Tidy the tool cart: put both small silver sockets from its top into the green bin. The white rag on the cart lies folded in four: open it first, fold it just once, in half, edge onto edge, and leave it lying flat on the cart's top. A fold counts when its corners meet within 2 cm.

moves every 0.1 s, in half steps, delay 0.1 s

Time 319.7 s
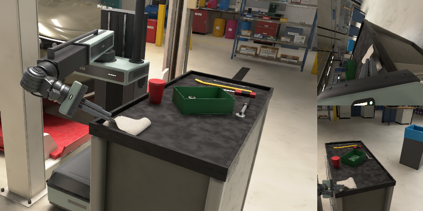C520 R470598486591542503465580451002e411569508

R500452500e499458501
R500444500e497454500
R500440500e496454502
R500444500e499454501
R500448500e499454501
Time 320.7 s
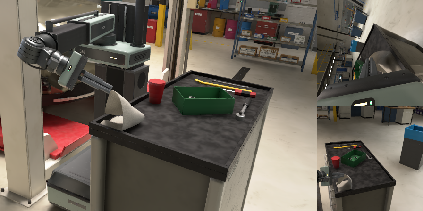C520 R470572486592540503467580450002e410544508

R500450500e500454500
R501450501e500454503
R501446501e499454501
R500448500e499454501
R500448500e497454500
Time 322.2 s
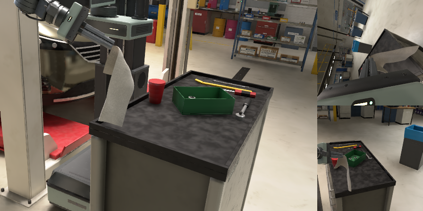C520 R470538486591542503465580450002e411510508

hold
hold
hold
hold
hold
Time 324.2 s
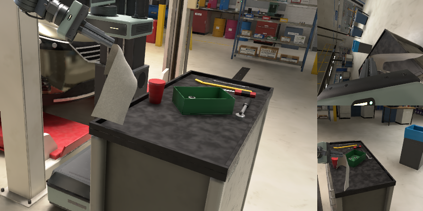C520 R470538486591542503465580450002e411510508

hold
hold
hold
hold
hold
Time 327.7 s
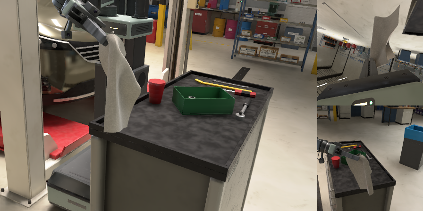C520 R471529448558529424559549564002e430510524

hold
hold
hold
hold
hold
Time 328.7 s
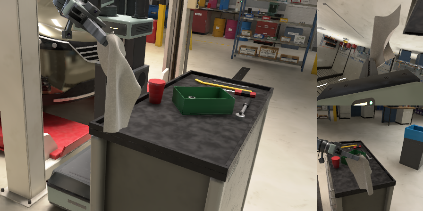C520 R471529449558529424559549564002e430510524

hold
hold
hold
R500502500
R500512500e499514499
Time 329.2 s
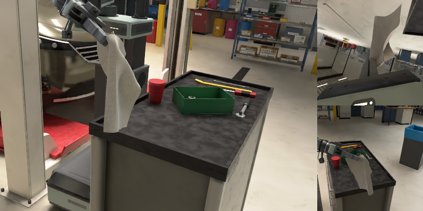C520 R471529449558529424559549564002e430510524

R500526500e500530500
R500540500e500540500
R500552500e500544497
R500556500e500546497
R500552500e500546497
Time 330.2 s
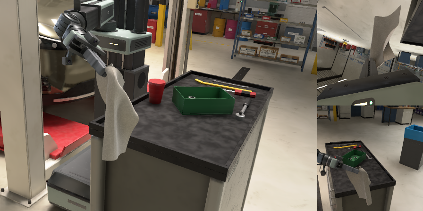C520 R471553449558531424558549565002e431532524

R500550500e499546499
R500544500e497546500
R500532500e496542502
R500516500e497524500
hold
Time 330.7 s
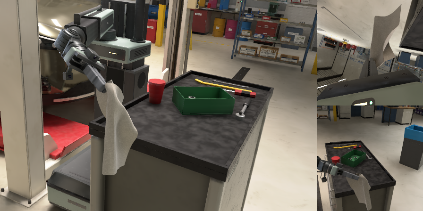C520 R471562448558529424559549564002e431543524

hold
hold
hold
R500508508504502498500
R504518520510506498500
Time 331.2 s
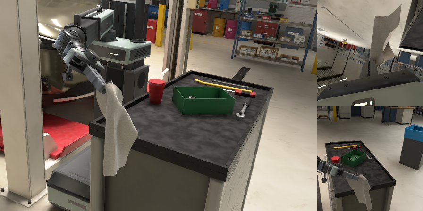C520 R471563449558530424559548564002e431542525

R512536535518510500500
R517554550528514501500
R521566560534518504500
R523570564536520508500
R526572567535520512500
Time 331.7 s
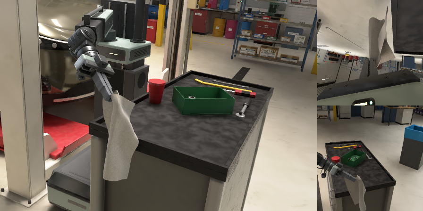C520 R475576462547549427567535566002e441542536

R527570562532518515500
R525556544524502519500
R520544523515484522500
R517528505504468525500
R518516492496460526500
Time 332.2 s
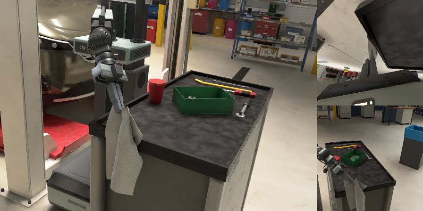C520 R481588472538569438557535574002e451542538

R523510486491458525500
R530508481490458523500
R551510476497468516500
R572512471505482507500
R585516472509494502500
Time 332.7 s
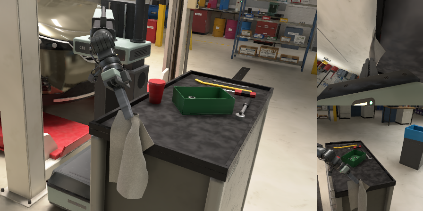C520 R493591466544573448526545585002e458542525

R588516477511500502500
R588516483511504502500
R588514483511508502500
R584514484511510502500
R577512486511510499500
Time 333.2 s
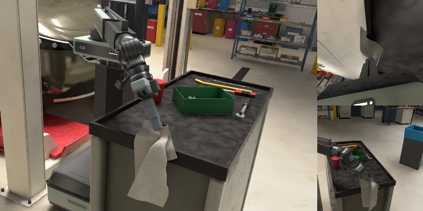C520 R516596461540579454529537588002e480543516

R556510489508508500500
R534506493506506500500
R515502498
hold
hold
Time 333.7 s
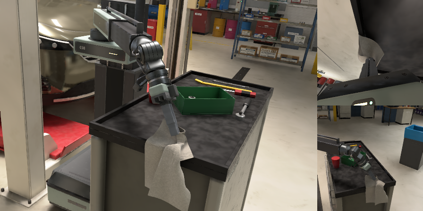C520 R524597460538581455533533588002e489543512

hold
hold
hold
hold
hold
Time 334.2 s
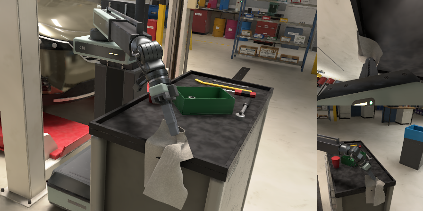C520 R524597460538581455533533588002e489543512

hold
hold
hold
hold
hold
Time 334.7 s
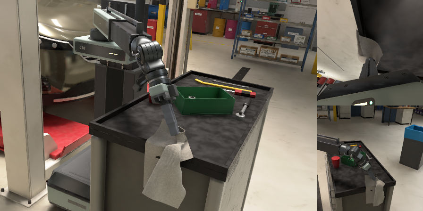C520 R524597460538581455533533588002e489543512

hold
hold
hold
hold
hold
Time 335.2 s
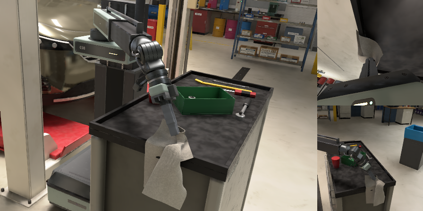C520 R524597460538581455533533588002e489543512

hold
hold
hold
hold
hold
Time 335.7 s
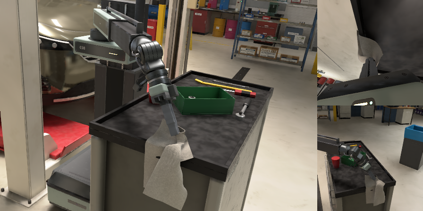C520 R524597460538581455533533588002e489543512

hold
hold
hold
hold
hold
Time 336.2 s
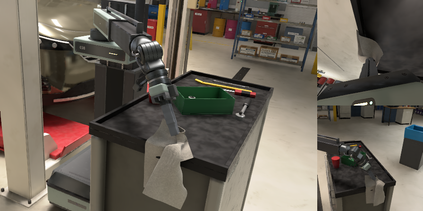C520 R524597460538581455533533588002e489543512

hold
R496502502497496503500
R489502506495492509500
R478504512490484518500
R468504517484476526500
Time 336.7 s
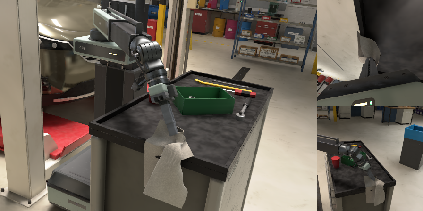C520 R522597461536581454525539589002e488543514

R463504520482472532500
R460504520482470535500
R459502522483470536500
R459502522486470536500
R459500522486470536500
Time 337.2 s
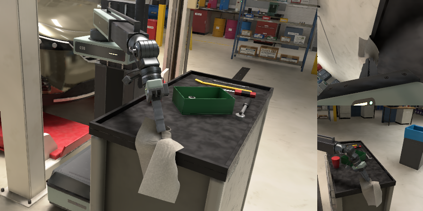C520 R511598466524583449487555583002e486543524

R459500522485468538500
R459500522486468539500
R459498522489470539500
R459496522491470537500
R457496523491470537500
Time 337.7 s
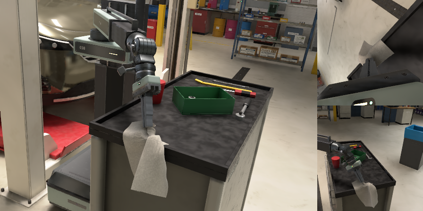C520 R500597472511582444447553566002e483542532

R457496523491470540500
R459494522491470540500
R463494520493472537500
R464494519496474534500
R474496514496482526500
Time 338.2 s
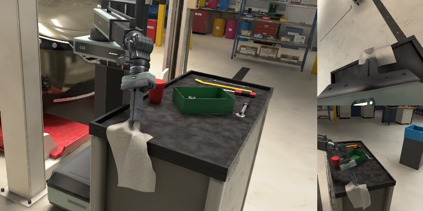C520 R490596477500580440417533545002e481542541

R483496509498488517500
hold
hold
hold
R500500500
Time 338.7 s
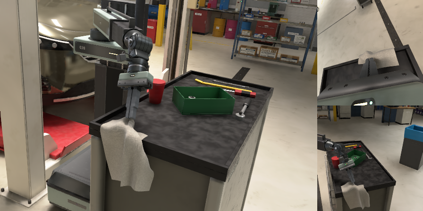C520 R488595479497579439412527540002e480543543

hold
hold
hold
hold
hold
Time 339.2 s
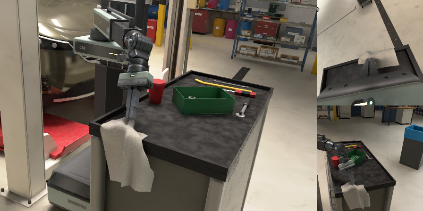C520 R488595479497579439413528540002e480543543

hold
hold
hold
hold
hold
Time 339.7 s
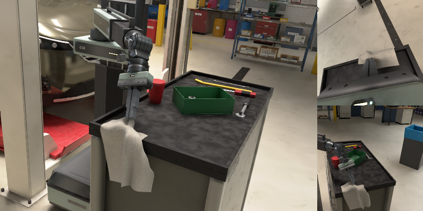C520 R488595479497579439413528540002e480543543

hold
hold
hold
hold
hold
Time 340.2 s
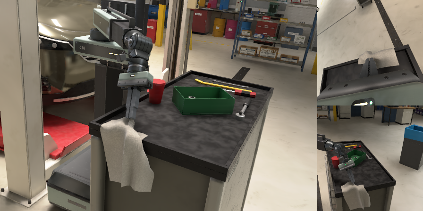C520 R488595479497579439413528540002e480543543

hold
hold
hold
hold
R500500503
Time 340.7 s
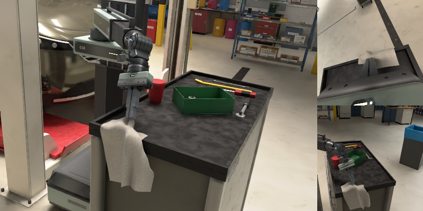C520 R488595479497579439413528540002e480543543

R505502507500498500500
R508502510501496501500
R508502510
R506502511503498500500
R506502511503496500500
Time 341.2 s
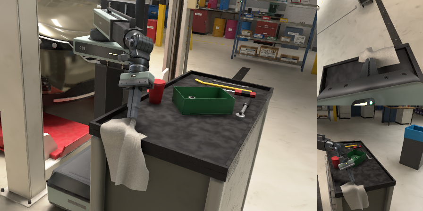C520 R489596481498579439412527539002e481543544

R506502511
R508502510503496500500
R509502511
R508502510503498500500
R506502511501496501500
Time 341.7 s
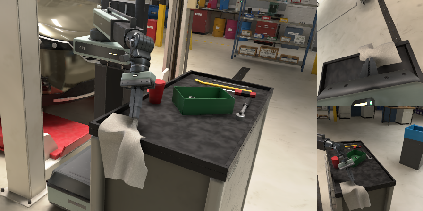C520 R491597483499580440411527537002e481543546

R506502511501496501500
R506502511501496501500
R508502510503498500500
R508502510503498500500
R506502511503496500500
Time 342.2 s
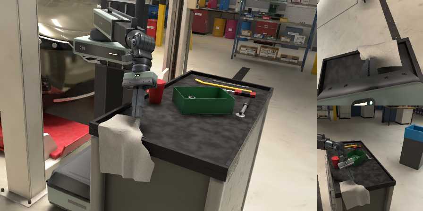C520 R493597486501581442410526535002e482543548

R506502511
R505502510503498500500
R508502510501498501500
R508500510501496501500
R506500511
